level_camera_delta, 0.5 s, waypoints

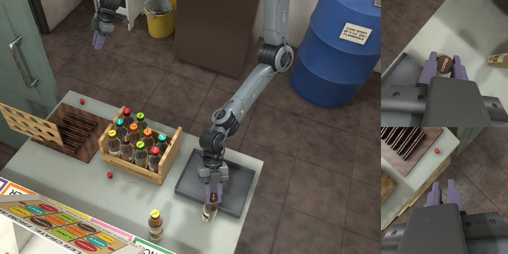R -329 1009 1167, -34 92 -21, -52 0 85, 15. L 146 1111 532, 8 81 -58, -99 0 -14, 29. Base. Camera 2134, 5 80 60, 100 -6 0

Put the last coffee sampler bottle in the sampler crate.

R500500500 L482393524500528500490 B500500500
